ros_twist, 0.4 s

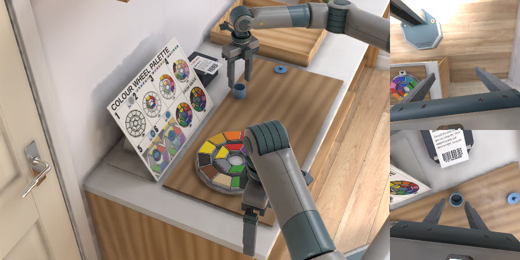R 707 -332 84, 0 1 -100, -57 -82 0, 61. L 404 446 334, 0 0 -100, 0 100 0, 128. Base. Camera 236 1160 1302, 29 -67 -68, -93 -38 -3

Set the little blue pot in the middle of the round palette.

right_twist: {linear: {x: 0.000, y: -0.001, z: -0.008}, angular: {x: 0.00, y: 0.00, z: 0.00}}
right_gripper: {position: 0.061}
left_twist: {linear: {x: 0.000, y: 0.000, z: 0.000}, angular: {x: 0.00, y: 0.00, z: 0.00}}
left_gripper: {position: 0.128}
cmd_vel: {linear: {x: 0.000, y: 0.000}, angular: {z: 0.000}}
